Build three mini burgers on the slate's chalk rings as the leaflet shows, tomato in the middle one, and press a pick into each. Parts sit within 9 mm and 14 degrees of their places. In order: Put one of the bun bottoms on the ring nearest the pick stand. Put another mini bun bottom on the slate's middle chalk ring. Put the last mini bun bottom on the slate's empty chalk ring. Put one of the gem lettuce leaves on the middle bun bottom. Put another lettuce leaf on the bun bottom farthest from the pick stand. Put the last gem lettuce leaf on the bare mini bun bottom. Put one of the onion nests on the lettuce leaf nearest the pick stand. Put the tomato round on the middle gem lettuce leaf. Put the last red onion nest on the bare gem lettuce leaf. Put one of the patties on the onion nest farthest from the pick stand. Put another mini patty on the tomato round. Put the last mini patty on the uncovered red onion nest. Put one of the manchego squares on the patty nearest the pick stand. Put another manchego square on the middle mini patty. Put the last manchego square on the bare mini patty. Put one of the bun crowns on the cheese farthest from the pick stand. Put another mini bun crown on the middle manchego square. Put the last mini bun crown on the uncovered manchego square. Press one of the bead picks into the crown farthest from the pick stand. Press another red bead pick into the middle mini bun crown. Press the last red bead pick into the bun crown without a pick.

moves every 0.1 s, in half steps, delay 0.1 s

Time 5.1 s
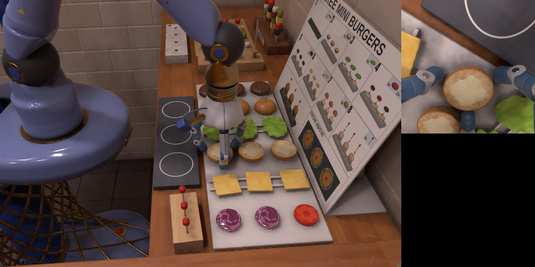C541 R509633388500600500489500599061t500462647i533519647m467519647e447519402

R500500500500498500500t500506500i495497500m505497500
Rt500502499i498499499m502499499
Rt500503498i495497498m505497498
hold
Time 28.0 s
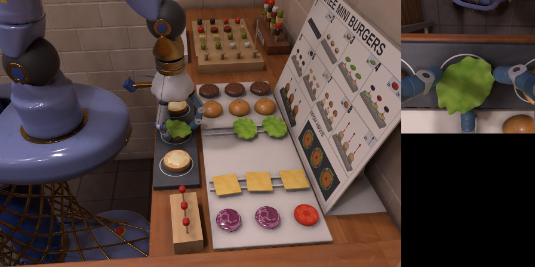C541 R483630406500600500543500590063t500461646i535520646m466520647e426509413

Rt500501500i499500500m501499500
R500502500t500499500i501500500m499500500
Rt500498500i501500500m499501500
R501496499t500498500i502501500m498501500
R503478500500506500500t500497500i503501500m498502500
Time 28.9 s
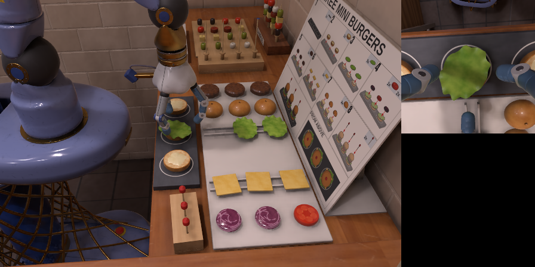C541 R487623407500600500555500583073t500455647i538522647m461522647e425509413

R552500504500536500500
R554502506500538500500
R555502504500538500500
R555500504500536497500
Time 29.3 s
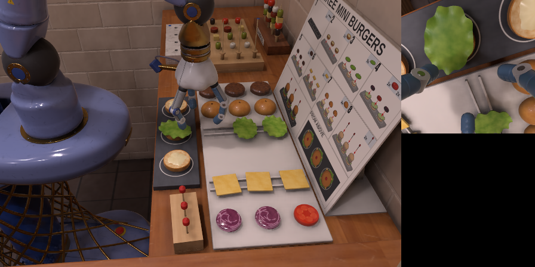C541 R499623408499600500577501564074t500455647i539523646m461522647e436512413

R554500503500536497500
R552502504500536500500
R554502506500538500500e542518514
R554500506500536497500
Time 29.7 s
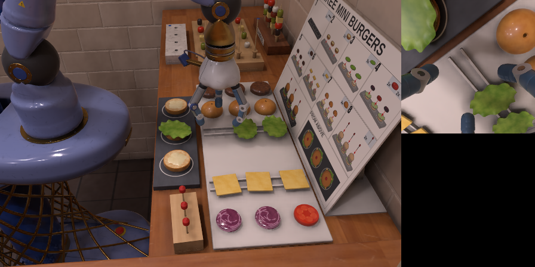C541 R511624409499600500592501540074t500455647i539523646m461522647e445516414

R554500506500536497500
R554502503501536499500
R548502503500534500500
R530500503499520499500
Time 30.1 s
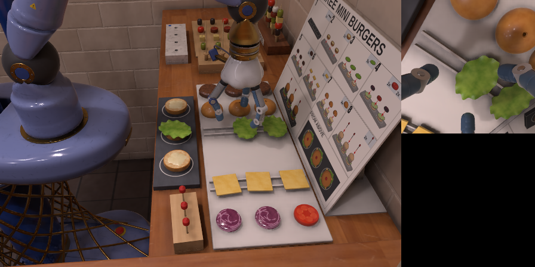C541 R522624410499600500599501516074t500455647i539523646m461522647e452520416

hold
hold
hold
R500524497500504500500
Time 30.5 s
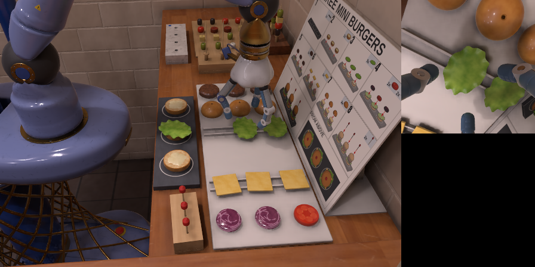C541 R526624410500600500600500507074t500455647i539523646m461522647e455522416

R500546497500508500500
R501544499500506500500
R500530500
R499516499
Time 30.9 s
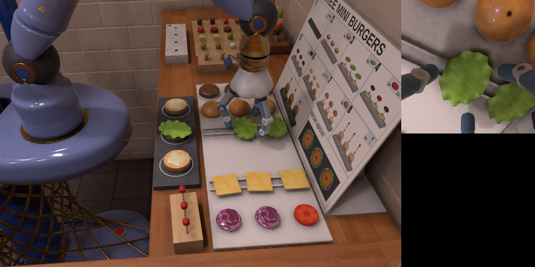C541 R526632410500600500600500503074t500455647i539523646m461522647e459525416

hold
R500500500
hold
Rt500503500i498499500m503499500
Rt500505500i496498500m505498500
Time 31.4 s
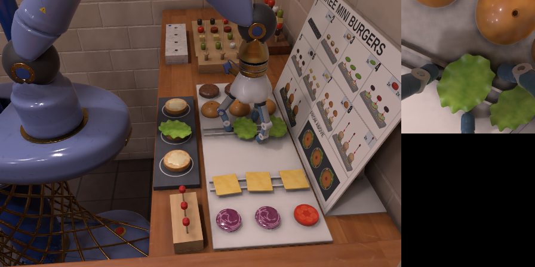C541 R526634410500600500600500503074t500455647i539523646m461522647e459525416

Rt500505500
Rt500505500i496497500m504497500
Rt500505500i496497500m504497500
Rt500499500i500499500m505497500
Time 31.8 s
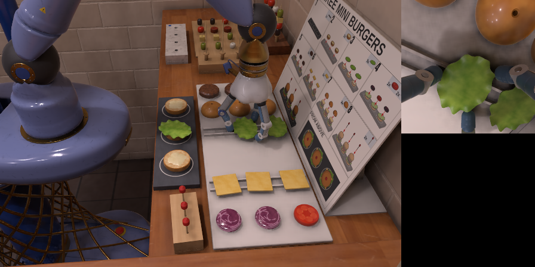C541 R526634410500600500600500503065t500460647i536521647m465520647e459525416

R500498500t500502500i498499500m502499500
R500490500t500503499i497498499m502499499
R500480500
R500466500
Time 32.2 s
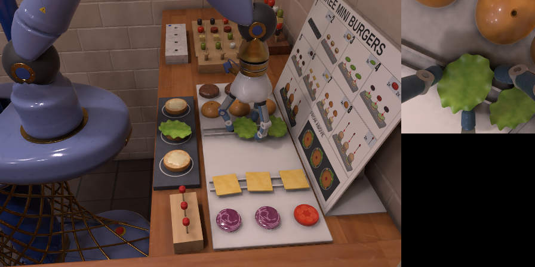C541 R526633410500600500600500503063t500460647i535521647m467519647e458524416

R500458500m502498500
R497472500
R500490500
hold
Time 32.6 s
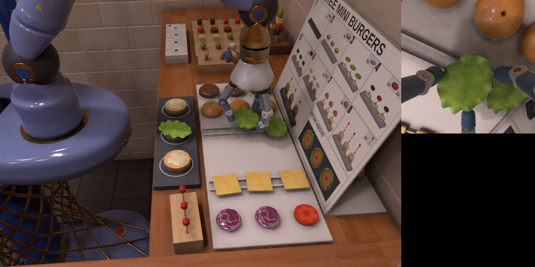C541 R526625410500600500600500503063t500460646i535521646m467519647e455522416

hold
R477500510500486500500
R453498523500472500500
R445496528500466500500
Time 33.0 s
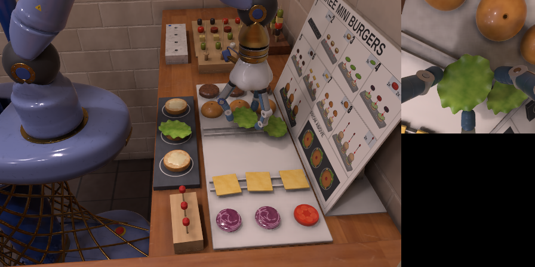C541 R524626410500600500600500507063t500460646i535521646m467519647e454521416

R445498528500464500500
R446498527501464501500i498497500m501498499
R445496528501464501500
R445498528500464500500
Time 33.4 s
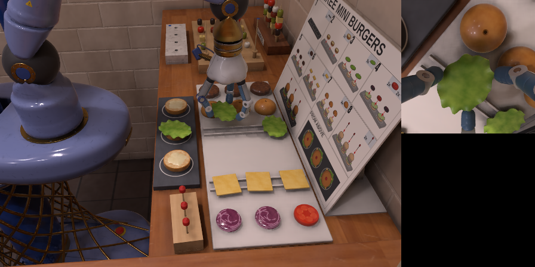C541 R512625417501600500594500534063t500460646i535521646m467519647e444516417

R446498527499464501500
R446496527500464503500
R445498528501464501500
R445498528501464501500
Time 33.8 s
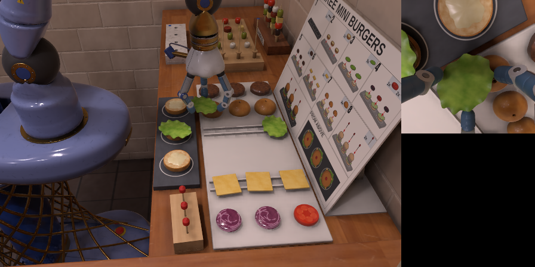C541 R499625423501600500581500559063t500460646i535521647m467519646e435512417

R445498528500464503500
R446504527499466501500
R450512526500466500500
R467522517501474501500
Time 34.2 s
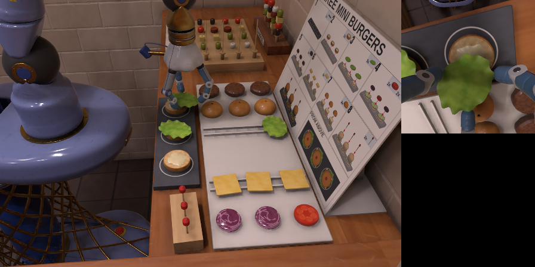C541 R486625430501600499559500581063t500460646i535521647m467519646e424509418

R485528508501484501500
R497520503501492501500
hold
R500500500500500500500
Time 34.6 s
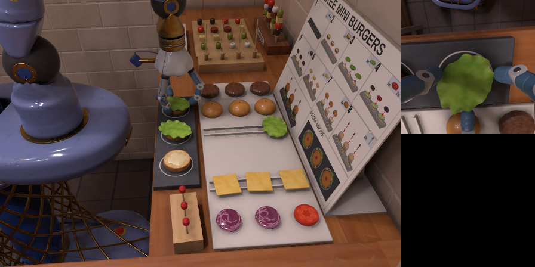C541 R482630432500600500549500587063t500460646i535521647m467519646e426509419

hold
R500500500t500502500m501499500
Rt500501500i499499500m500499500
R500502500t500499500i501500500m499500500
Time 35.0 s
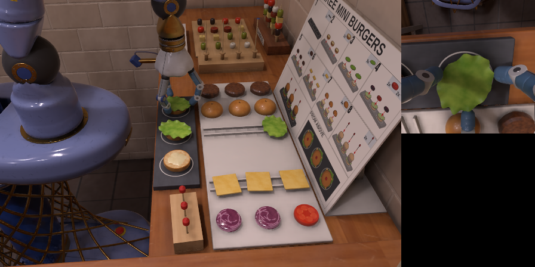C541 R482630432500600500550500587063t500460647i535520647m467519646e426509419

Rt500499500i501501500m499501500
R500498500t500498500i502501500m498501500
R503478497500504500500t500497500i503502500m497502500
R512460495500510500500t500496500i504502500m496502500
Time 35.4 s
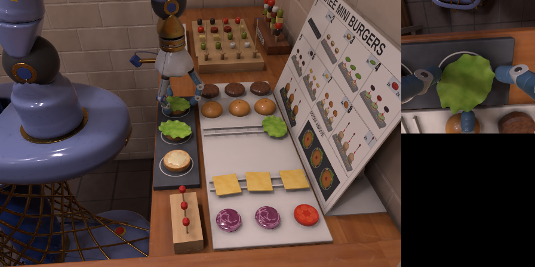C541 R482629432500600500550500587067t500458647i536521647m465520646e426509419

R536466486500522500500i503501500m496502500
R564482478500532500500m497502500
R579494475500536500500
R579500475500536500500
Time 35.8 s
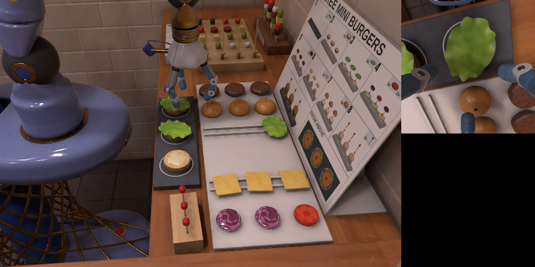C541 R495623427500600500568500573074t500455647i540523647m461522646e431511418

R581502473499534499500
R579502472499534499500
R578500473499536499500
R578500473500536497500
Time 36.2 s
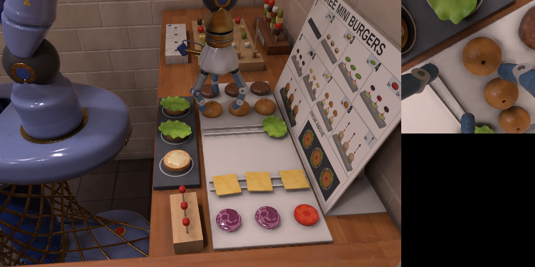C541 R510623422499600500584501555075t500455647i540523647m461522646e441514417

R579502475500536497500
R581502473500536500500
R581502473500534500500
R578502473500534497500
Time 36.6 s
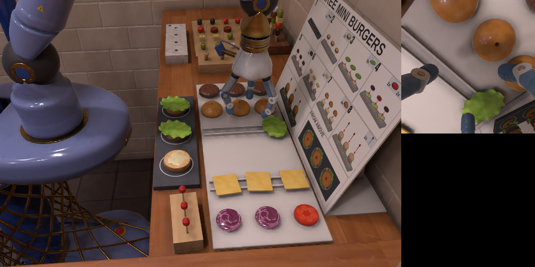C541 R531624415499600500596501527075t500455647i540523647m461522646e459524417

R571502477500534497500
R561500481500528497500
R537500488500516497500
hold
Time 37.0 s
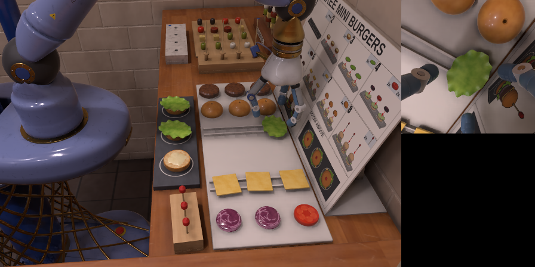C541 R543624411499600500600501507075t500455647i540523647m461522646e467531416

R500500500499500499500
hold
R500504500
R500522500
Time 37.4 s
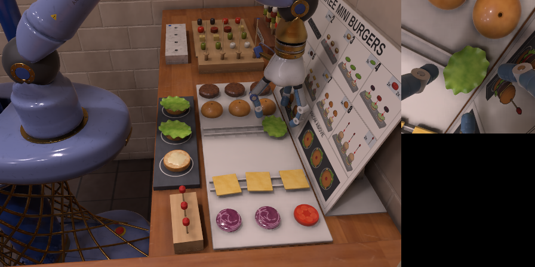C541 R544624411500600500600500506075t500455647i540523647m461522646e468532416

R500542500500502500500
R500542500
R497532500
R497516500
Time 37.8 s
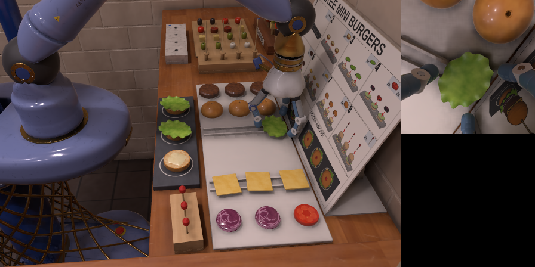C541 R544632411500600500600500505075t500455647i540523647m461522646e470535416

R500504500
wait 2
Rt500505500i495498500m504498500
hold
Rt500505500i496498500m504498500
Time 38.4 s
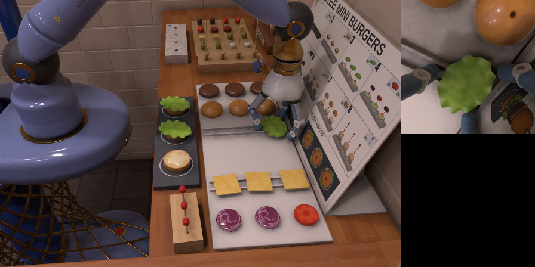C541 R543634411500600500600500505071t500457647i538522647m462522646e470535416

Rt500505500i496497500m504498500
Rt500505500i496497500m504498500
Rt500500499i500499500m501500500
R500494500t500502499i497498499m503498499
R500486500
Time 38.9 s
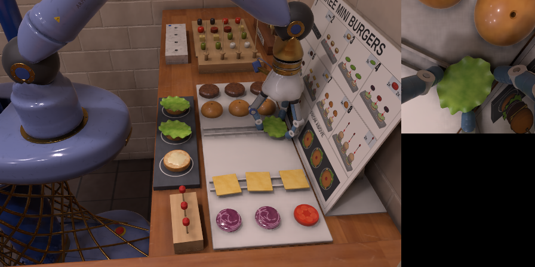C541 R543633411500600500600500505065t500460647i535520647m465520647e470535416

R500474500t500503500m502498500
R500460500
R500462500
hold
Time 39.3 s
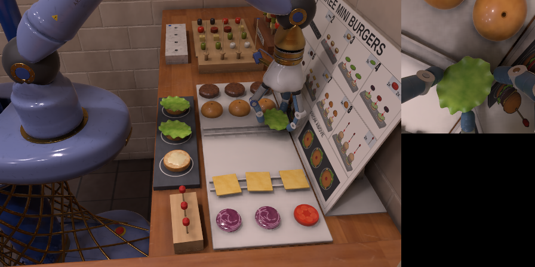C541 R543627411500600500600500505064t500461647i535520647m465520647e469533416

R500496500
hold
hold
R477500489500488500500
R453500475500476500500
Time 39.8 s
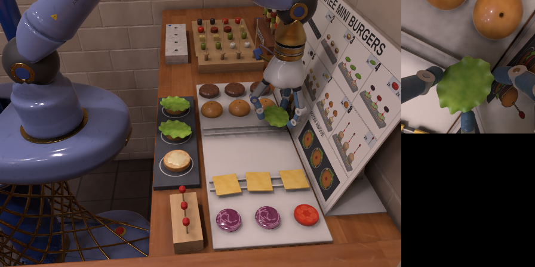C541 R543626411500600500600500507064t500461647i534520647m465520647e466531416

R438498467500470500500
R435500467500466500500
R434500468500466500500
R434500468500468503500
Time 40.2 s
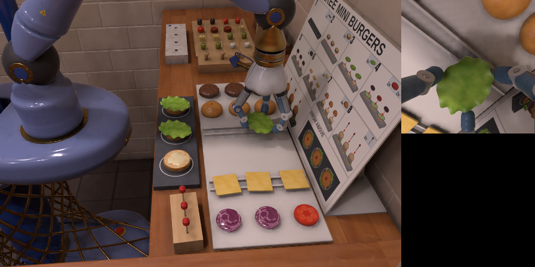C541 R531626405501600500596499527064t500461647i534520647m465520647e459525412

R434500465500468503500
R434500465499466501500
R434500468499466501500
R434500468500468503500
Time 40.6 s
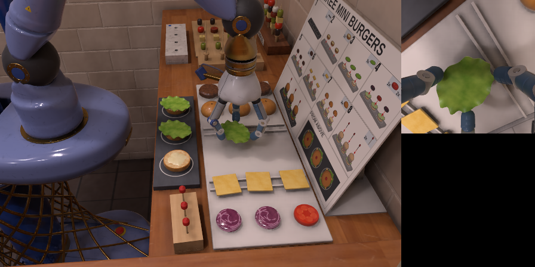C541 R514626396501600499584499554064t500461647i534520647m465520647e446517408

R434500465501468501500
R435500467501466501500
R435500467499466501500
R435500467499466501500
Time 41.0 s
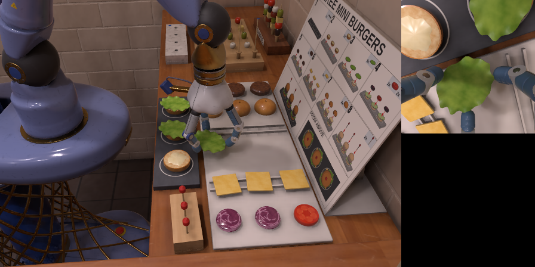C541 R501626390501600500570499572064t500461647i534520647m465520647e438514406

R435500467500468503500
R441502470500470503500
R461514481499478501500
R482524492499488501500
